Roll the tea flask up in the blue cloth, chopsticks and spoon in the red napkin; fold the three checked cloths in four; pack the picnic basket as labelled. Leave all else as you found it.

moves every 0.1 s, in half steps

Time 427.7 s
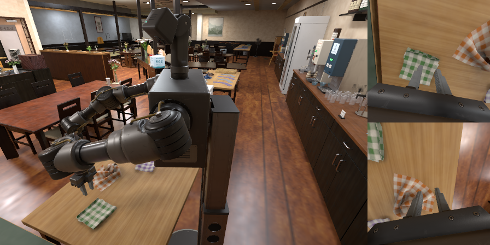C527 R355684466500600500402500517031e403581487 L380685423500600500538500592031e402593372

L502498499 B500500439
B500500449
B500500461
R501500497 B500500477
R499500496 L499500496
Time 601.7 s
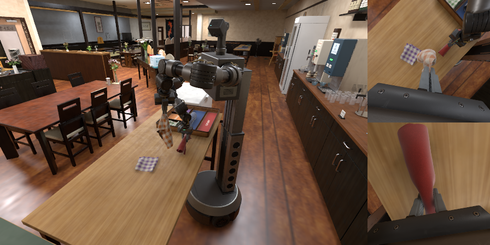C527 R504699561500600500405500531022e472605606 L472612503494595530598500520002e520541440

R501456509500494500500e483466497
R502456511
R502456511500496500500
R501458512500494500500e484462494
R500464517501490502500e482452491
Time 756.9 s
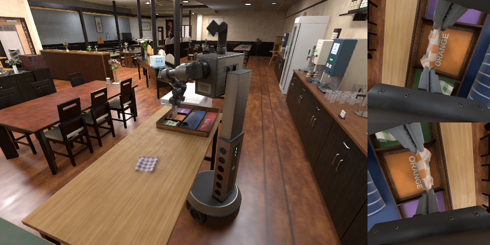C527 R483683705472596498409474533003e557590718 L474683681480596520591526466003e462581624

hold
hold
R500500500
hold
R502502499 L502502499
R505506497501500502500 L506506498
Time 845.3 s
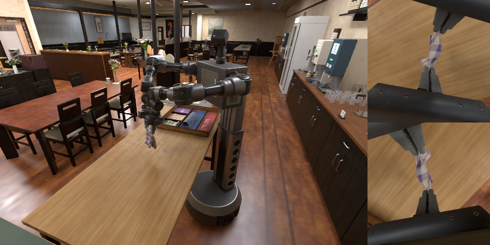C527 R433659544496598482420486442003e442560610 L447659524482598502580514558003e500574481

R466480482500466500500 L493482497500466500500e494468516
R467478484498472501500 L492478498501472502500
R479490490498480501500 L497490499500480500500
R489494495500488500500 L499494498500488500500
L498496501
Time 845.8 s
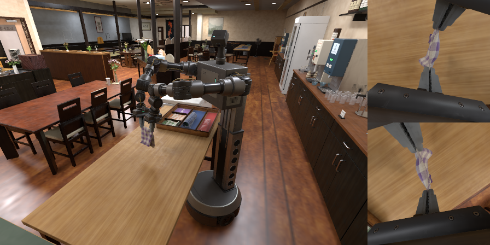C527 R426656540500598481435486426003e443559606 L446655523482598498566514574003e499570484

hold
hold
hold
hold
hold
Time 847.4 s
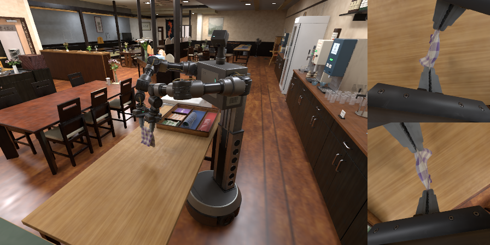C527 R427656540500598482435486425003e443558606 L446655524482598498565514574003e499570484

B480500500
B468500500
B458500500
R512492504499500503500 B449500499
B441500499
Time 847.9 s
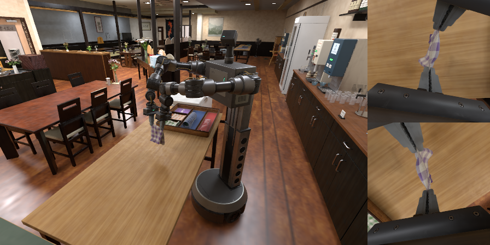C527 R443656548500598482435486426003e460558614 L462655532482598498565514574003e516570492

L504498502498500501500 B437500499
B435500500
L499500498 B435500500
B438500499
R500500500 B442500499
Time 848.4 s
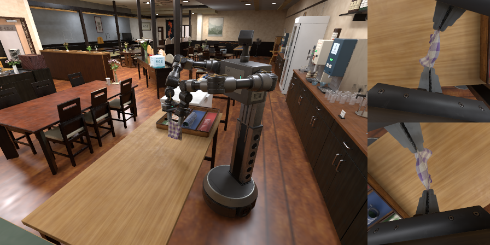C527 R477656565499598482435486426003e491558629 L497655548481598497566514574003e547570507

B449500499
B458500500
B468500500
B480500500
hold
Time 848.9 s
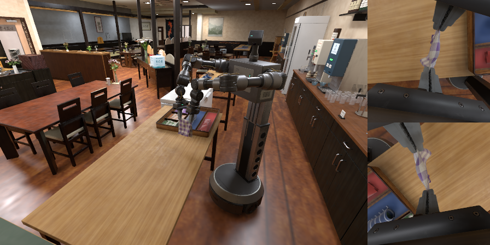C527 R494655573499598481435485426003e510558638 L514655556481598497566515574003e565570515

B500500496
B504500489
B506500479
R501498504 L501498504 B509500471
L502498506 B511500463
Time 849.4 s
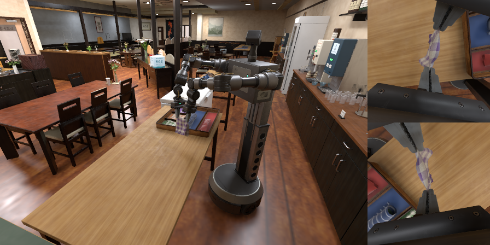C527 R488656582498598482430486431003e510558645 L506655563481598499571514569003e558570519

R498500504 B513500457
R497502502 B515499450
B518499442
L498500504 B519499438
B521499432
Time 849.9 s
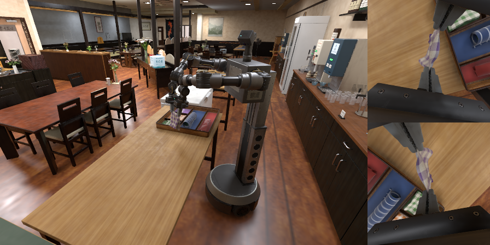C527 R475656612495598483417486447003e509558668 L489655590482598503583514553003e532570535

B522499427
R502500503 B523498424
R501500502 B524498421
B525498419
B525498419
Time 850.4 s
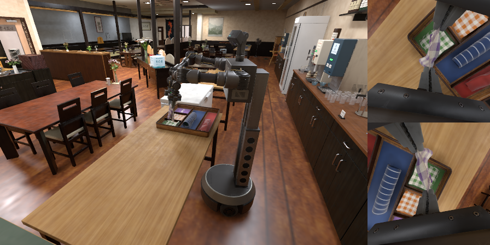C527 R469656658490598485405486473003e518558700 L476655633483598508595514526003e501570567

R501500502 B525498418
B525498419
B524498420
B524498421
B523498425
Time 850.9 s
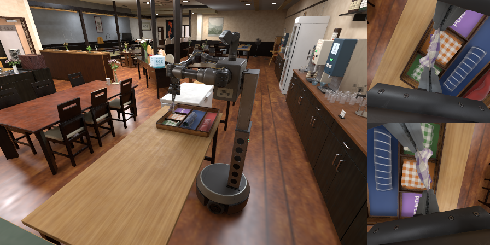C527 R475656700486598488401486501003e536558731 L475655674486598512599514499003e480570608

R502498499 B522498429
B520498434
B519498439
R501498497 B517499445
L501500497 B515499452
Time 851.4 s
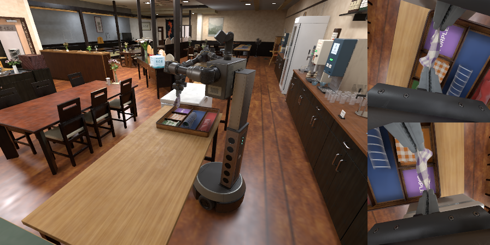C527 R491656736483598492404486525003e557558750 L485655711489598515596514475003e473570645

B513499458
B511499464
B508499473
R501498497 L501498497 B505499481
R499498496 L499498496 B503499489
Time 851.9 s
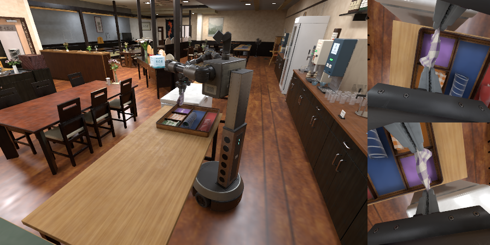C527 R502656752482598494408486537003e569558757 L492655727491598516592514463003e472570664

R497498495 L497498495
hold
hold
hold
hold
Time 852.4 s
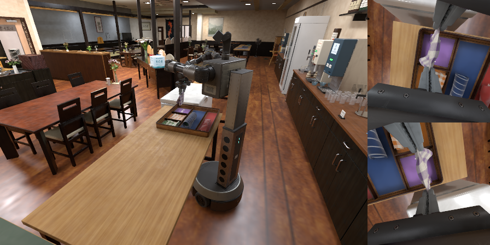C527 R501656751483598494408486537003e569558757 L492655727491598517592514463003e472570664

B500500500
hold
hold
hold
hold
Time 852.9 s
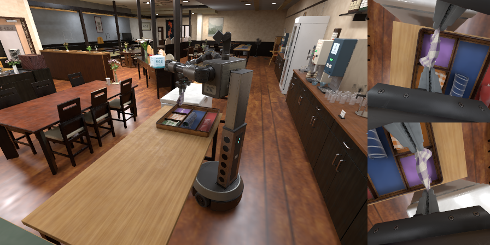C527 R501656751482598494408486537003e569558757 L492655727491598517592514463003e472570664

hold
R497504499 L499504498
R493510497 L496512498
R491518497501498502500 L492518496501498502500
R489522498 L489522498
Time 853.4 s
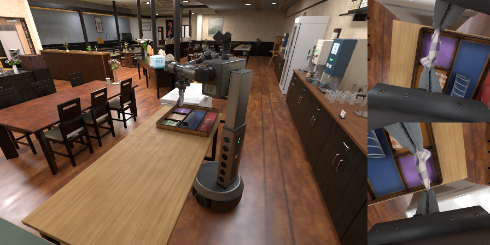C527 R500658751482598495408485536003e568560757 L491658727490598517592515464003e472571664

R489524498499498503500 L489524498501498502500
R489524498 L491524497499498503500
R489522498502500503500 L491524497499498503500
R489522495502498503500 L491524497501498502500
R491524497 L489526498501498502500
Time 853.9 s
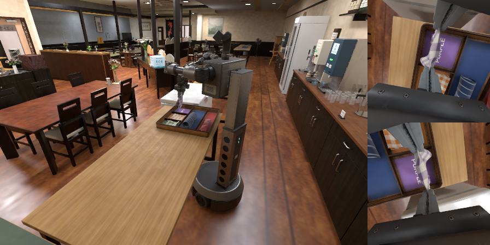C527 R497665750480598495408483535003e566565756 L488664726489598517592517465003e471576664

R492528498 L492528498
R494530499 L496530501501500502500
R496530501 L498532501
R493528504501500502500 L495528503
R489522505 L489520505501500502500
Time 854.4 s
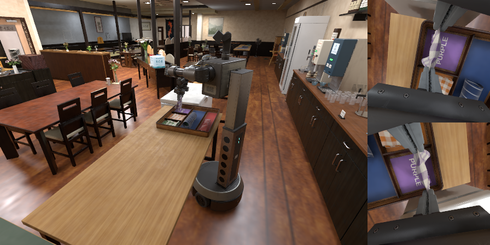C527 R496672751480598495408483534003e564571754 L487671727488598517592518466003e472581664

R481514508501500504500 L483514507502500503500
R476508507502500506500 L477510509503500505500
R475506510 L475506510
R477506509503500505500 L476506507501500504500
R481508508 L479508505501500504500
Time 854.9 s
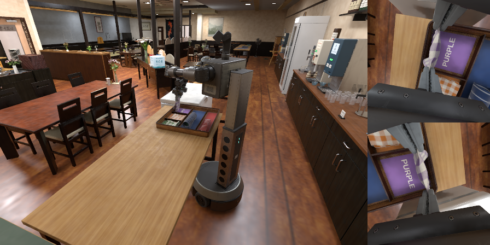C527 R490674753476597496408479534003e561575752 L481674729485597519592521466003e472583664

R485508506501502504500e498520497 L483508507501500504500
R489510505501502504500 L487510506502500503500
R493512504 L493512504502500503500
R500512500501500502500 L500512500
R507508496 L508510497
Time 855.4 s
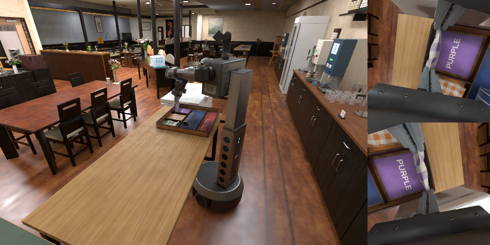C527 R488677754474596497409476534003e560579751 L479677730482596520591524466003e473584664

R519506492 L519510492
R529506490 L528508488
R534508489 L533508488501500502500
R533512488 L533512488e506504505
R531516486499500503500 L531516486
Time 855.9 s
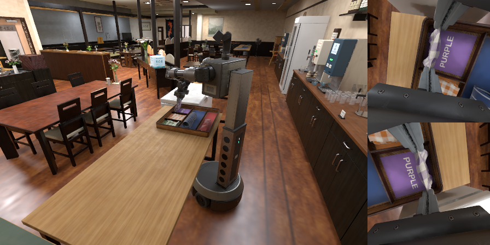C527 R494679751473596497409476534003e566579756 L485680727481596520591525466003e473586664

R530518487 L531516486501500502500
R527516489 L527514489
R522512493501500502500 L520512491
R511506495 L511506495498500501500
hold
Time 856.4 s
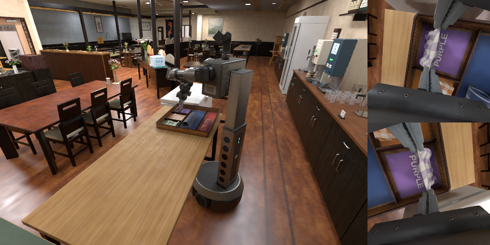C527 R500683749471596498410474534003e571581759 L491683725480596520590526466003e475589665

L500500500
hold
hold
R506506498 L507506496
R514512495 L513512494
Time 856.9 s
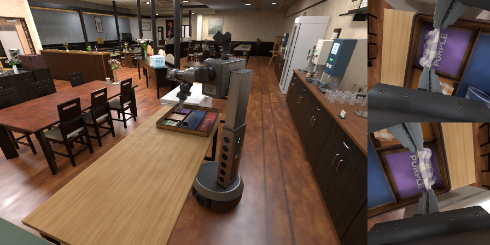C527 R501684749471596498410474534003e571581759 L492684724480596520590526466003e475589666

R520522491 L522520493
R527526489 L527526494
R527530489 L529530493
R525530490499500498500 L525530490
R520526491 L522528490501500497500
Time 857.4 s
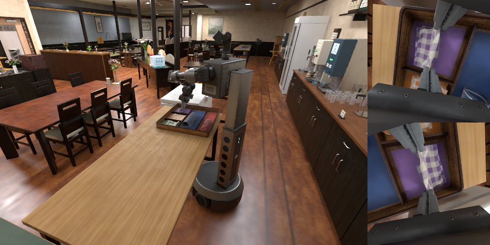C527 R507691747472596497410475534003e574586761 L498691722480596520590526466003e478594667

R519524492498500497500 L521526488499500496500
R520526494e511526502 L518524490
R518526495499500496500e511526502 L520526491498500497500
R518524495 L520524494
R518522495501500497500 L517522493499500496500
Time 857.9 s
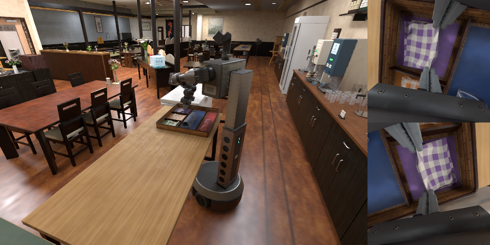C527 R512697745475597496409477534003e576591762 L503697720483597519591523466003e480600666

R515518494498500497500 L513518494e507508500
R513518494498500497500 L513518494498500497500
R510516493 L512518497
R509516496501500497500 L509518496501500497500
R511514498499500496500 L509514496499500496500
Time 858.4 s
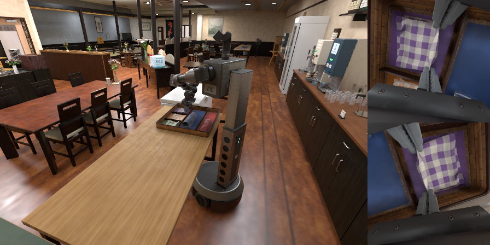C527 R515702744477597496408480534003e576594761 L506702719486597518592520466003e482603666

R509514496 L507512496
R508512494498500497500 L507510496498500497500
R507512496497500495500 L508510497499500496500
R505508497 L508508497499500496500
R506508498499500496500 L503506498
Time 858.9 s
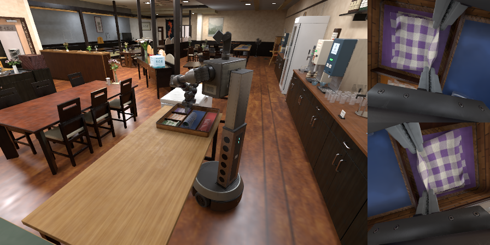C527 R517704743480598494408484534003e576596760 L508704718489598517592516466003e482605666

L502504499499500498500
hold
hold
hold
R500502500500500500514 L500500500499500498504
R500502500499500498508 L500500500499500498508
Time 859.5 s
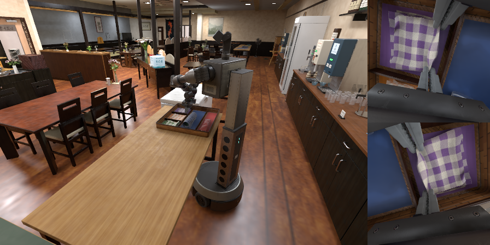C527 R517705743481598494407484534003e576596760 L508705718490598516593515466011e483605666

R500502500498500497500 L500500500499500498500
R500502500499500496511 L500500500499500496505
R499500498499500496500 L500502500498500494500
R500500500499500496506 L500502500498500494506
R500500500497500495500 L502502499
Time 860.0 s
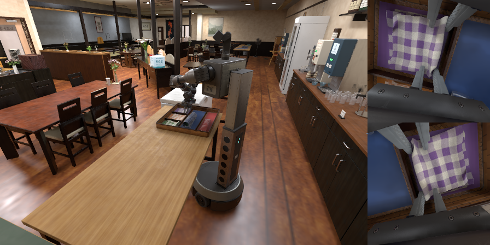C527 R517705743485599493407488535022e574596759 L508705718494599515593511465022e482605665

R502500499497500495500 L502500499498500497500
R500496500 L502498499498500497500
R500492500501500497500 L500492500
R500486500 L499486498
R499482498500500500505 L500482500500500500505
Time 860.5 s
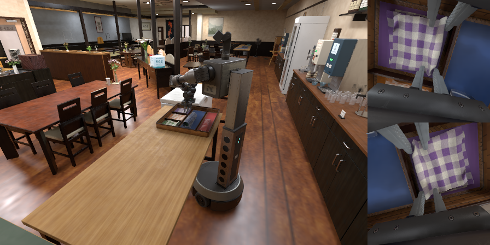C527 R517703743488599492407491535022e572595758 L508703718495599514593509465022e481605665

R500478500 L500478500
R501476502 L498476501500500500497
R499474503 L498472501
R497470502500500500497 L498470501
R497470499501500502500 L497470499501500502500
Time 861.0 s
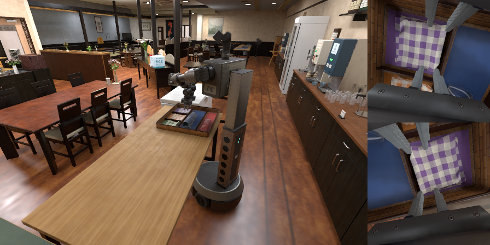C527 R517697743487599492407491535025e574591760 L508696719495599514593509465024e479601665

R498470501 L497472499
R500476500 L500476500
R502482499 L500482500e499482506
L500492500
hold
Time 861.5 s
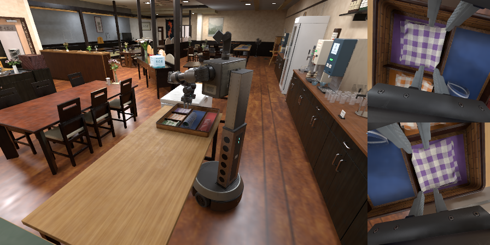C527 R517692743486599492407490535024e575587761 L508692719495599515593510465024e478596665

hold
hold
R502486499500500500515 L499486496500500500515
R502470499500500500531 L500468490500500500531
R503450498e510460510 L500448486503500501500
R508438494500500500520e511450512 L499436481503500501522
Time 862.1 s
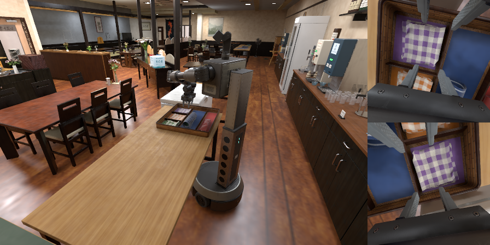C527 R517687743486599492407490535055e576583763 L508686717495599515593510465055e475593664

R511432495 L491432470502502499500
R516436492500500500510 L485438460502504499509
R519444489 L476442446502506499500
R522446485501500497509 L469442434503508498509e442452447
R524446481 L467444426503510498500e442432443
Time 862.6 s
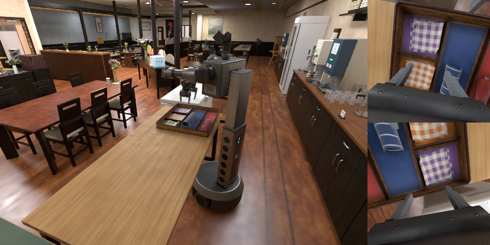C527 R522671741486599493407490535083e580571766 L504670706496598518592511462082e463582655

R525444480501500497509 L467448423502510499509e446434442
R527448479501500497500 L470448424501508497500e452448436
R525448480501500497509 L472448427501508497509e453456431
R525452480 L471450428502508499500
R523448484501500497509 L467448430502510499510
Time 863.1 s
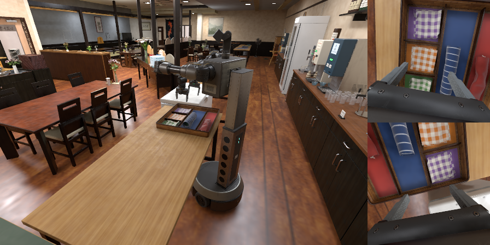C527 R528657736488599494407491535101e584560767 L496656686499598521589511455100e451568638

R526452482 L467450426502510499500
R524450481501500497500 L471450428502508499500
R520460484501500497500 L478458440501506497500
R514470488 L485472460501506497500
R508484494 L491486480
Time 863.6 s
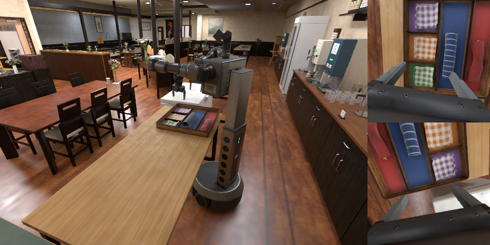C527 R533647732490599494407492535110e587553767 L490646671501597523586511450110e443561618

hold
hold
L501500502
hold
hold
